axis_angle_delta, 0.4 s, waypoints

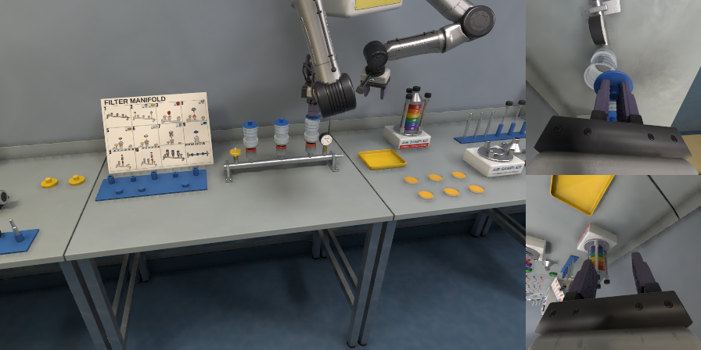R -9 -209 287, 9 -41 -91, 98 21 0, 53. L 94 37 249, 0 0 -100, -58 82 0, 15. Base. Camera -655 1032 732, 61 -59 -52, -70 -71 -1

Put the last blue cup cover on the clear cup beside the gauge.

right position: 0.0 0.0 0.0; rotation: 0.80 0.58 -0.16 0.1
left position: 1.4 -1.5 -0.8; rotation: -0.97 -0.23 -0.03 0.1; gripper: 0.0
base: 0.0 0.0 0.0
